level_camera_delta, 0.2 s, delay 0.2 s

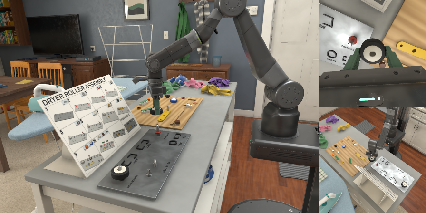R -30 377 1041, 0 100 0, -14 0 99, 56. Base. Camera 484, -1 33 94, 100 4 0

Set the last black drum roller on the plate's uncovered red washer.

R503520436499500500490 B500500500
